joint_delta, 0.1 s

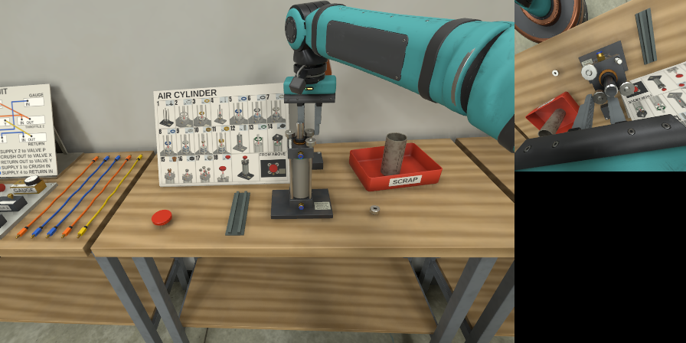R joints -12 -4 93 0 92 33, 598 109 221, 0 0 -100, 37 93 0, 24. Base. Camera -18 317 539, 83 -10 -56, -17 -98 -9

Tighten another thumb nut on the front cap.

R500499501501496502476
